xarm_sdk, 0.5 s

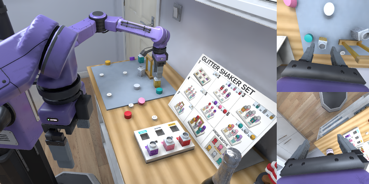R 334 -261 323, 0 0 -100, 0 100 0, 94. L 513 427 96, 0 0 -100, -29 96 0, 54. Base. Camera 490 -527 654, -7 81 -59, 100 9 1
right.set_servo_cartesian([334.2, -260.7, 323.1, 180.0, 0.0, -180.0])
right.set_gripper_position(850)
left.set_servo_cartesian([512.8, 427.4, 96.2, -179.9, 0.0, -162.9])
left.set_gripper_position(491)
base.move(0.0, 0.0, 0.0)

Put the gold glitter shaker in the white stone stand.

right.set_servo_cartesian([334.4, -260.5, 323.0, 180.0, 0.0, -180.0])
left.set_servo_cartesian([512.7, 425.9, 54.6, -179.8, 0.0, -162.9])
